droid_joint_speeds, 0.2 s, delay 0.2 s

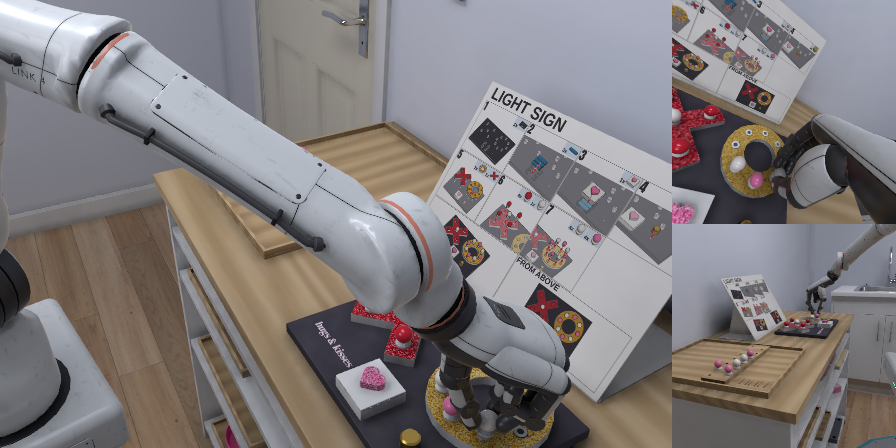R joints 55 15 102 23 40 -64, 484 -457 70, 0 0 -100, 91 -41 0, 11, tips 22 51 176, 34 83 178, 9 83 178, -14 61 79, -31 59 72. Torso joints 386. Base. Camera 51 -742 639, 51 67 -54, 79 -61 0

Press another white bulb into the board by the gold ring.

[0.00, 0.00, 0.00, 0.01, -0.01, 0.00, 1.00, 0.000, 0.005, -0.005, 0.000, 0.000, 0.000, 0.000, 0.000, 0.000, 0.000, 0.000, 0.000, 0.000, 0.000, 0.000, 0.000, 0.000, 0.000, 0.00]
